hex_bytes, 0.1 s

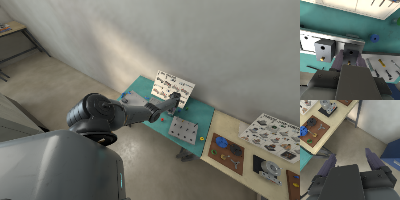R 431 695 -268, 62 79 3, 20 -11 -97, 94. L 222 900 509, 0 100 0, 86 0 -52, 40. Base. Head 76 56. Camera 1857, 0 83 56, 100 0 0

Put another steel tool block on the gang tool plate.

8008008008008008000008078027FE80080080072C800800800800800
